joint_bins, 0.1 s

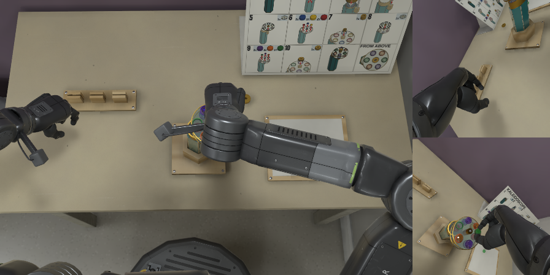R joints 123 17 -95 108 -102 79 -103, 451 36 254, 2 -7 -100, 96 27 0, 5, tips 15 32 124, 16 59 125, 7 45 63, -10 43 56, -22 42 51. L joints 109 99 -102 124 89 -56 -2, 379 385 128, 0 1 -100, -90 44 1, 13, tips 15 -27 125, 15 -67 125, 7 -44 74, -10 -40 66, -21 -39 60. Torso joints 230. Base. Camera 139 -16 1091, 30 7 -95, 25 -97 1

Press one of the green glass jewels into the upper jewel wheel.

129 121 125 125 128 128 133 0 128 128 128 128 128 128 128 128 128 128 128 128 128 128 128 128 128 128 128 128 129 128 34 128 128 128 128 128 128 128 128 128 128 128 128 128 128 128 129 128 128 128
